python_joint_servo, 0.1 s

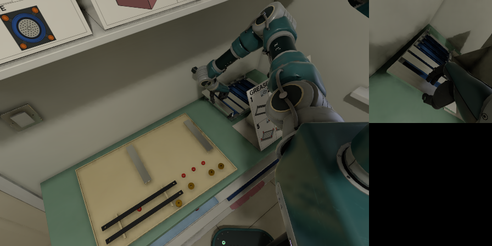R joints 46 100 -95 89 -108 68 -35, 170 -652 937, 4 4 -100, -80 -59 -5, 29, tips 16 24 124, 24 68 126, 7 68 125, -10 43 56, -22 42 51. Torso joints 850. Base. Camera 259 112 1649, 8 -65 -76, -100 -4 -7
arm.servo_j([0.801, 1.739, -1.653, 1.560, -1.879, 1.180, -0.611])
arm.gripper.move(0.029)
arm.move_thumb(0.016, 0.024, 0.124)
arm.move_index(0.024, 0.068, 0.126)
arm.move_middle(0.007, 0.068, 0.125)
arm.move_ring(-0.010, 0.043, 0.056)
arm.move_little(-0.022, 0.042, 0.051)
torso.move(0.850)
base.move(0.000, 0.000, 0.000)

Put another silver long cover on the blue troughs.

arm.servo_j([0.824, 1.790, -1.733, 1.505, -1.825, 1.069, -0.713])
arm.gripper.move(0.014)
arm.move_thumb(0.017, 0.042, 0.120)
arm.move_index(0.023, 0.059, 0.123)
arm.move_middle(0.006, 0.059, 0.122)
arm.move_little(-0.021, 0.041, 0.051)
torso.move(0.847)
